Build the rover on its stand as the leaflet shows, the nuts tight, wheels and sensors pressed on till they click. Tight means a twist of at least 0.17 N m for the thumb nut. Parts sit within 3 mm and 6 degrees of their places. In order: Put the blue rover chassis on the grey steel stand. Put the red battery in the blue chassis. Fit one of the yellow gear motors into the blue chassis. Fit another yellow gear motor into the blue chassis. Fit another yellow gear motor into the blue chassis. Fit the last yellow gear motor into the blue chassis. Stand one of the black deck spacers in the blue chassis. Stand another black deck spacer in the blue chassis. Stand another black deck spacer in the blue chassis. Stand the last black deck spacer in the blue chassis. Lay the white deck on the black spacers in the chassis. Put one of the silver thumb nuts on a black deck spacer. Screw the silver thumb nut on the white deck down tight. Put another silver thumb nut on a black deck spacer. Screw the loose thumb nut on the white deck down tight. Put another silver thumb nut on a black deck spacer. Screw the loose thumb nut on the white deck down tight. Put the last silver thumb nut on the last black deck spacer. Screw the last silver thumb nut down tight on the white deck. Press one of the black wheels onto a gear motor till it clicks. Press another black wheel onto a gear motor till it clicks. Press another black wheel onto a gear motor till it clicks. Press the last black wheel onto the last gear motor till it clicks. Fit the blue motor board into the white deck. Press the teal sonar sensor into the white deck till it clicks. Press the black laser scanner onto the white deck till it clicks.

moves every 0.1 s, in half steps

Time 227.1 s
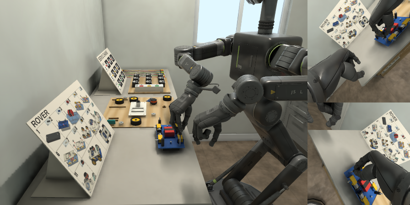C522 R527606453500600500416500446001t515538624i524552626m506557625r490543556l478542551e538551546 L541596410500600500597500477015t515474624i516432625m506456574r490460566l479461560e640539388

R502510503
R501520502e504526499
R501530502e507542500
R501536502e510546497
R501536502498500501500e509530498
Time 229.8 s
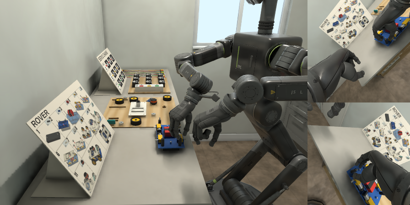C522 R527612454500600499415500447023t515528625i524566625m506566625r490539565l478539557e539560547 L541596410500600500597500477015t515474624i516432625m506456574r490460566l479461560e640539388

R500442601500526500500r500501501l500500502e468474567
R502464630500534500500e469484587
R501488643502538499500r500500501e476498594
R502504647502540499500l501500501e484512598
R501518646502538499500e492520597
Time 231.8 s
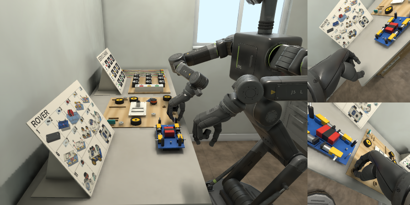C522 R528624510500600500400500498008t515535625i524559626m506558626r490540566l479539559e535569588 L541596410500600500597500477015t515474624i516432625m506456574r490460566l479461560e640539388

Rt500501500i500494500m500497500
Rt500505498i499498499m500498499
Rt501510496i498497498m500497497r500500498l500500498
Rt501511496i499498498m500497498r500500497
Rt501508498l500500497
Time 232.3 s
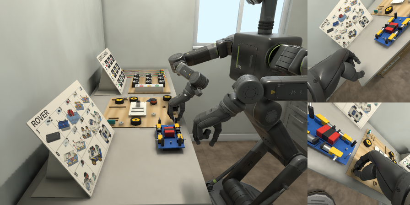C522 R528624510500600500400500498005t515537624i524558626m507557625r490540564l479540558e535569588 L541596410500600500597500477015t515474624i516432625m506456574r490460566l479461560e640539388

R500486503t500506498r500500497
R501474502r500500497l500500498
R501476502t500507498r500500497l500501498
Rr500501497l501501498
Rl500501498
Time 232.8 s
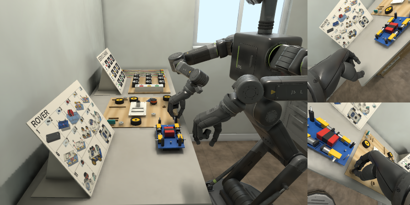C522 R528620510500600500400500498005t515537624i524558625m507556625r490540560l479540555e535568588 L541596410500600500597500477015t515474624i516432625m506456574r490460566l479461560e640539388

Ri499496499l500501498
Rr499501498
R498480494t500508498
R494448479500498500500l500500499e489470476
R489414456500496500500i498495498r500501499e483452455
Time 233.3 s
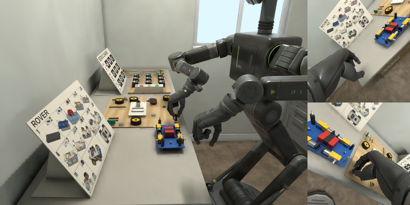C522 R527616509500600500400500498004t515538625i524558626m507557625r490541558l478541552e534566586 L541596410500600500597500477015t515474624i516432625m506456574r490460566l479461560e640539388

R486396435500496500500e482444438
R486422435499496498500t500508497r500501499e490458437
R489476453m499496498
R496516478500498500500t500509497
R501518494l500500499
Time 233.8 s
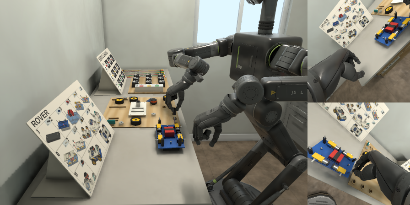C522 R524604496501600500400501495004t515538624i523558625m506556625r490542557l478541552e532559575 L541596410500600500597500477015t515474624i516432625m506456574r490460566l479461560e640539388

hold
R501498502498500501500
hold
hold
R502502503
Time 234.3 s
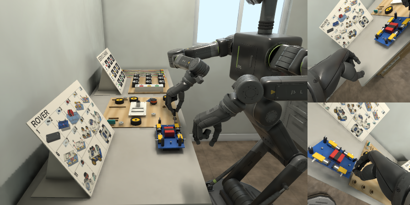C522 R524605495500600500400500495004t515538624i523558625m506556625r490543557l478541551e532559575 L541596410500600500597500477015t515474624i516432625m506456574r490460566l479461560e640539388

R504506502
R504514502
R504520502
R502530503
R500538503498500501500
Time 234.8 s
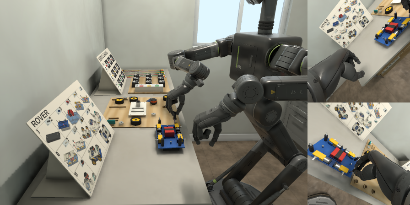C522 R525609495500600500400500495004t515538624i523558625m506556625r490543557l478541551e533562575 L541596410500600500597500477015t515474624i516432625m506456574r490460566l479461560e640539388

R500540503
R500538503
R500530500
R500522500t499509497m500497499r500501499
R500512500
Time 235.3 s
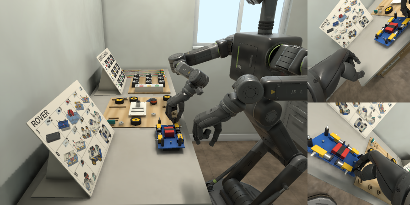C522 R525618496500600500400500495004t515537624i523557625m506556625r490543556l478541551e534567575 L541596410500600500597500477015t515474624i516432625m506456574r490460566l479461560e640539388

hold
hold
hold
Rt500505499i500498500m500499500
Rt501500500i500499500m500499500
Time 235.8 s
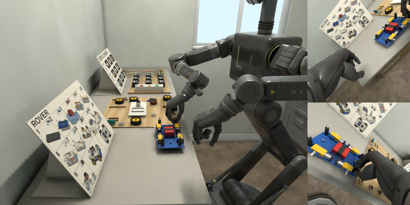C522 R525619496500600500400500495004t514537624i523557625m506556625r490543556l478541551e534567575 L541596410500600500597500477015t515474624i516432625m506456574r490460566l479461560e640539388

R501496502t500499500i500501500m500501500
Rt500499500i500502500m500502500
Rt500499500i500503500m500503500
Rt500498500i500503500m500503500
R500498503t500493500i500506500m500506500r500498503l500500502
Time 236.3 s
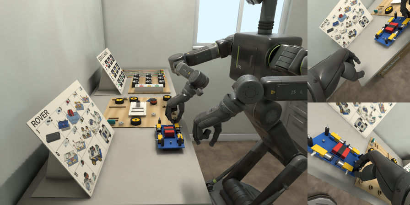C522 R525618495500600499400500495010t514534625i523560625m506559625r490543556l478541551e534567575 L541596410500600500597500477015t515474624i516432625m506456574r490460566l479461560e640539388

Rt501494500r500499503l500499503
Ri500503500r500498506l501498506
Rm501501500r500499504
R501484502t500497500i500504500m501504500l500500503e496486498
R501460502t500493500i500508500m500508500r500500502l500500502e492474496
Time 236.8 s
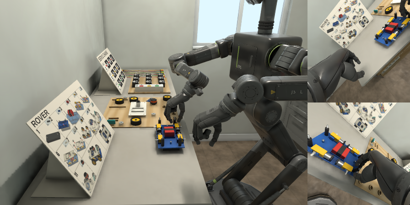C522 R525618495500600499400500495022t515528625i523565625m506565625r490541562l478539557e534566575 L541596410500600500597500477015t515474624i516432625m506456574r490460566l479461560e640539388

R489442519m500507500r500500502e489466516
R470440546r500500502l501500502e490466546
R446450577r500500502e494466580
R432468598499502498500l501500501e503476599
R425484609e511480610
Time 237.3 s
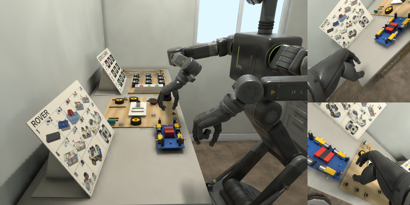C522 R516606508500600499400500495035t515522625i524572625m506572625r490541565l479539559e532558589 L541596410500600500597500477015t515474624i516432625m506456574r490460566l479461560e640539388

R421496611500502500500r500499501e519484607
R422502608e526488599
R422506608500502500500e531490592
R423510610500502500500e534490587
R423512610
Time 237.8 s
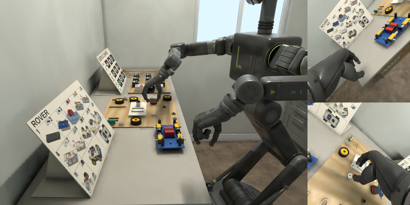C522 R496607535500600499400500497035t515522625i524572625m506572625r490540566l479539559e539555614 L541596410500600500597500477015t515474624i516432625m506456574r490460566l479461560e640539388

R423516610
R423520610500502500500
R432524598
R442528582e520500530
R462522555e513500517
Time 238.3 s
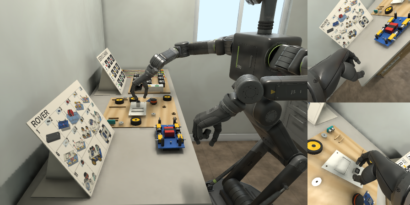C522 R478612560501600499400501498035t515522625i524572625m506572625r490540566l479539559e547555627 L541596410500600500597500477015t515474624i516432625m506456574r490460566l479461560e640540388

R481510527e506498508
R498500507
hold
hold
hold
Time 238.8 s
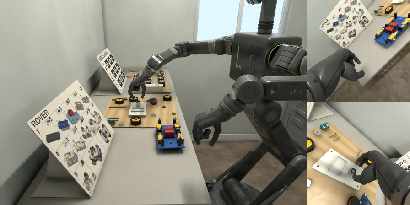C522 R476614563500600499400500498035t515522625i524572625m506572625r490540566l479539559e547555628 L541596410500600500597500477015t515474624i516432625m506456574r490460566l479461560e640539388

hold
hold
R502498499
hold
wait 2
R502522503
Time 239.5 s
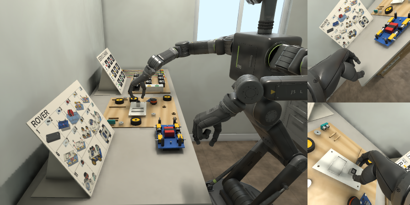C522 R476614563500600499400500498035t515522625i524572625m506572625r490540566l479539559e547555628 L541596410500600500597500477015t515474624i516432625m506456574r490460566l479461560e640539388

R502542503501502502500t500504500i500498500m500497500
R502550503t500507500i500495500m500495500
R500538500m500495500
R501522502t500506500i500495500m500495500
Rt500505500i500495500m500495500
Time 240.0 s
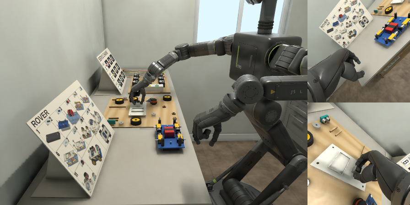C522 R476623563500600500400500499024t515528625i524568625m506567625r490540566l479539559e547559626 L541596410500600500597500477015t515474624i516432625m506456574r490460566l479461560e640539388

Rt500505500i500495500m500495500
Rt500501499i500495500m500499499
Rt500507498i500498499m500497498
Rt501517495i499494498m500493497r500501498l500500498
Rt503526490i498490496m499489495r500500497
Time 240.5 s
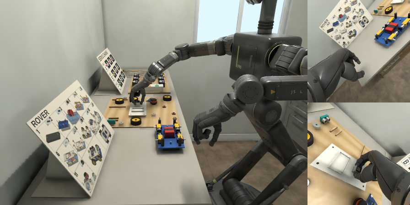C522 R476623563500600500400500499018t515531625i524564625m507564625r490540566l479539559e548559626 L541596410500600500597500477015t515474624i516432625m506456574r490460566l479461560e640539388

R501494502t503527490i498488496m499487495r500500497l501500497
R501478502r500500497
R501462502t503525490r500500497l501500498
R500468500r500500497l500500498
R501484502r500500497l500500498
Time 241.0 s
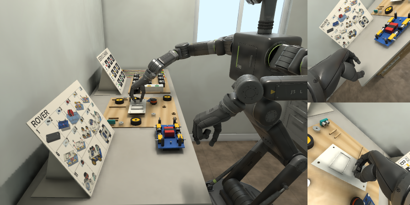C522 R476618563500600500400500499016t515533624i523564625m506564625r490540561l479539555e548558627 L541596410500600500597500477015t515474624i516432625m506456574r490460566l479461560e640539388

hold
Rr500501497l500501498
hold
R505484491
R515458471t502525490r499501499l500501498
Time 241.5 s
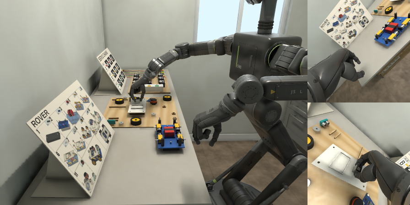C522 R476618563500600500400500499016t515533624i523564625m506564625r490541557l479540553e547557627 L541596410500600500597500477015t515474624i516432625m506456574r490460566l479461560e640539388

R530440441e479480476
R544440413500498500500e469478460
R555450394r500502499e463484445
R558458385e459492431
R558464385499498498500e461496424
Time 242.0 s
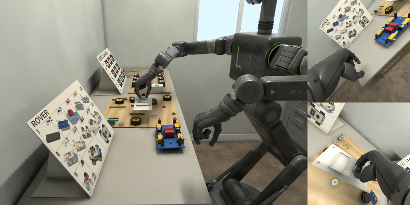C522 R487605541500600500400500498016t515533624i523564625m506564625r490543556l478541551e540554617 L541596410500600500597500477015t515474624i516432625m506456574r490460566l479461560e640539388

R559470384e463496412
R561474385e466494403
R562480384500498500500
R561484382
R559488384
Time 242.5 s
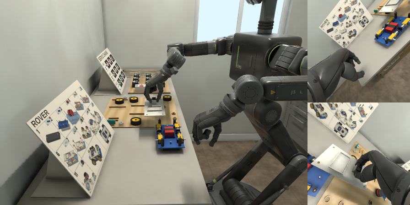C522 R501599511500600500400500496016t515533624i523564625m506564625r490543556l478541551e532553592 L541596410500600500597500477015t515474624i516432625m506456574r490460566l479461560e640539388

R561494382499498498500e492500382
R562502384e501502380
R555514397498498501500e509510394
R542530420e514518413
R526532452
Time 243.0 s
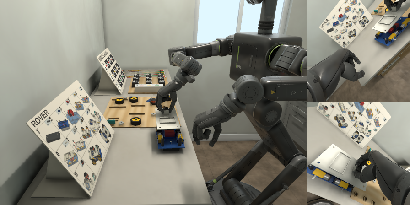C522 R515602484500600500400500495016t515533624i523564625m506564625r490543556l478541551e532555565 L541596410500600500597500477015t515474624i516432625m506456574r490460566l479461560e640539388

R513518480
hold
hold
hold
R502506503497498502500
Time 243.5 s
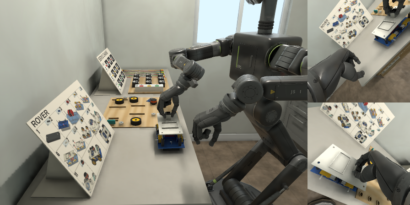C522 R516605481500600499400500495016t515533624i523564625m506564625r490543556l478541551e533557562 L541596410500600500597500477015t515474624i516432625m506456574r490460566l479461560e640539388

R505516504494496502500
R504516505
R502508503
R501506502
R501512502
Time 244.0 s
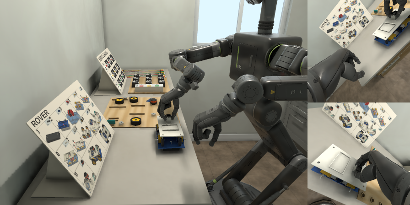C522 R516608481499600497400499493016t515533624i523564625m506564625r490543556l478541551e533559564 L541596410500600500597500477015t515474624i516432625m506456574r490460566l479461560e640539388

R502518503
R501518504
R501512504
hold
hold
hold
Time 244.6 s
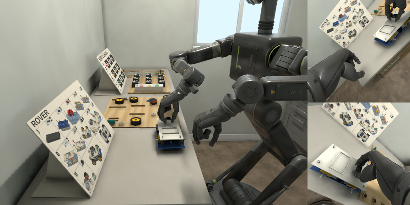C522 R516611481499600497400499494018t515531624i523564625m506564625r490543556l478541551e534561564 L541596410500600500597500477015t515474624i516432625m506456574r490460566l479461560e640539388

Rt501513496i499493498m500494498
R501498502t501500500i500499500m500499500
Rt500499500i500501500m500501500
Rt500499500i500502500m500502500
Rt500499500i500502500m500502500
Rt500498500i500503500m500503500
Rt500491500i500506500m500506500r500498503l500500502
Rt500493500i500504500m500505500r500497504l500499503
Rr500498506l501498506
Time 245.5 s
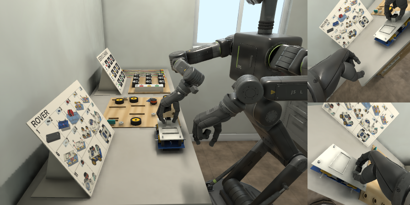C522 R517612481499600497400499494032t515523625i523571625m506571625r490541558l478541552e534561564 L541596410500600500597500477015t515474624i516432625m506456574r490460566l479461560e640539388

Rl500499504
Rl500500503
R501496504r500500502l500500502
Rr500500502
Rr500500502l500500502
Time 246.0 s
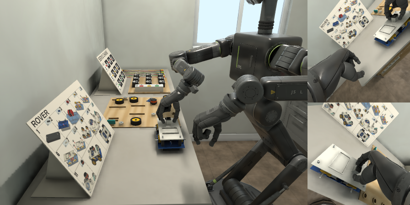C522 R516611482499600497400499494034t515522625i523571625m506572625r490540564l478540558e534561564 L541596410500600500597500477015t515474624i516432625m506456574r490460566l479461560e640539388

Rr500500502
Rl501500501
hold
R501486502
R501468502
R501450502
R502442503e494464495
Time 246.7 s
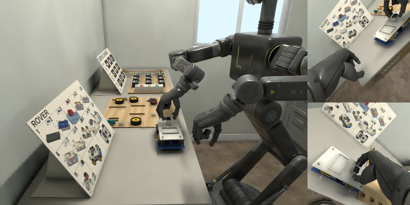C522 R516606482499600497400499494034t515522625i523571625m506572625r490540566l479540559e533559564 L541596410500600500597500477015t515474624i516432625m506456574r490460566l479461560e640539388

R502452503e495470494
R502474503
R501492502
hold
hold
hold
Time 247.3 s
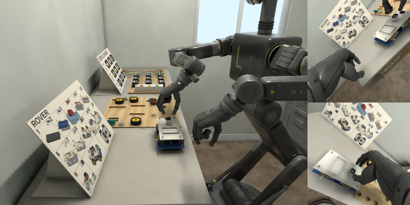C522 R516600481499600497400499494034t515522625i523571625m506572625r490540566l479540559e532555564 L541596410500600500597500477015t515474624i516432625m506456574r490460566l479461560e640539388

B503506500
B508517500
B513529500
R498502491 B517539500
B521546500
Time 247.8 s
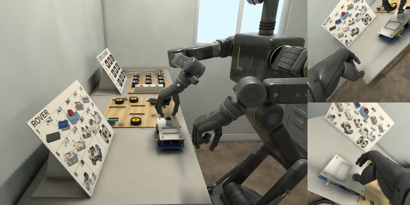C522 R514600471499600496400499494034t515522625i523571625m506572625r490540566l479540559e530555553 L539595400500600500597500477015t515474624i516432625m506456574r490460566l479461560e638540377

B523550499
B523551499
B522549500
B520544500
B516535500
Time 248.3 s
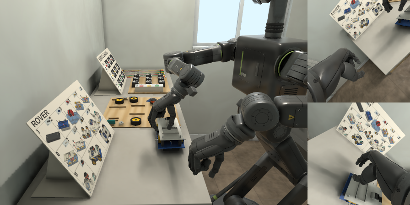C522 R507600442499600497400499494034t515522625i523571625m506572625r490540566l479540559e524555526 L532596371500600501597500477015t515474624i516432625m506456574r490460566l479461560e631539349

B511525500
B506513500
hold
hold
hold
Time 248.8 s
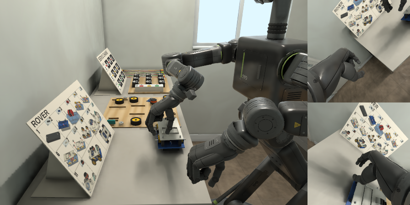C522 R506600436499600497400499494034t515522625i523571625m506572625r490540566l479540559e522555519 L531595365500600500597500477015t515474624i516432625m506456574r490460566l479461560e630539342

R502500496501500502500
hold
hold
hold
hold
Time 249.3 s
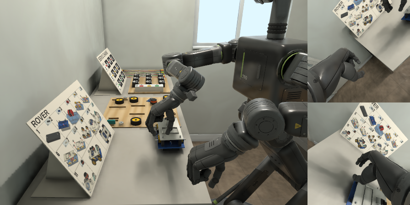C522 R506601435499600498400498494034t515522625i523571625m506572625r490540566l479540559e522555518 L531596364500600500597500477015t515474624i516432625m506456574r490460566l479461560e630539342

hold
hold
R500498507500502500500
R492494539500510500500t500499500i500501500
R481492577500520500500
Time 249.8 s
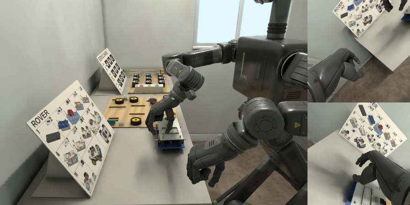C522 R505600438498600498400498496034t515522625i523571625m506572625r490540566l479540559e522555520 L531596364500600500597500477015t515474624i516432625m506456574r490460566l479461560e630539342

R471496613500528500500
R466504630500532500500e495500595
R464508636502534499500
R464510636502536499500
R465512638502540499500
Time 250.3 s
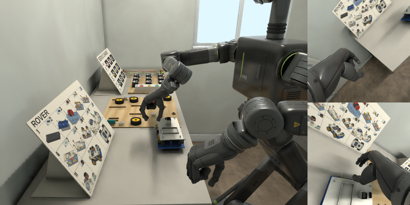C522 R498601465498600498402499520035t515522625i523572625m506572625r490540566l479540559e522556543 L531596364500600500597500477015t515474624i516432625m506456574r490460566l479461560e630540342

R465512638500540500500e520504595
R464514636502542499500e524498590
R462514638502542499500e528498585
R464514636502544499500e531500580
R465514638502544499500e535500579
